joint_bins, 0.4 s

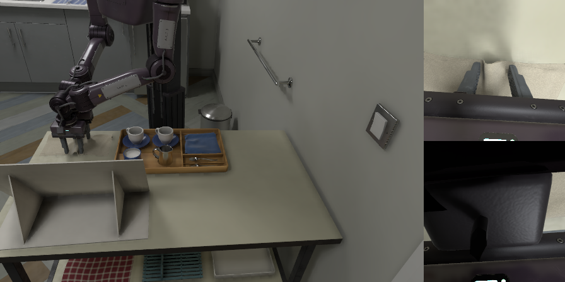R joints -5 2 -38 83 8 -77 -16, 340 -15 13, 1 1 -100, 72 -70 0, 44. L joints 5 3 -29 74 -20 -76 -86, 410 53 14, 1 0 -100, 71 -70 0, 44. Torso joints 941. Base. Camera 803 1020 758, -64 -50 -58, -65 76 7

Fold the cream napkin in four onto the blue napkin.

129 128 127 126 128 126 128 80 128 128 128 128 128 129 128 82 128 128 128 128
